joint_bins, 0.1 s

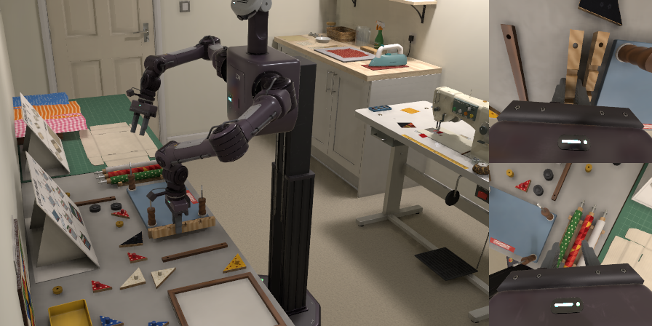R joints 87 99 -93 121 -59 1 -99, 419 -378 212, 36 21 -91, 50 -87 0, 43. L joints 77 38 -108 102 -66 -16 -25, 408 147 40, 0 0 -100, 4 -100 0, 18. Torso joints 799. Base. Camera 818 1696 997, -36 -84 -41, -92 39 1

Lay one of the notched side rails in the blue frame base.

128 128 128 128 128 128 128 100 134 125 133 133 119 132 138 1 128 128 128 128
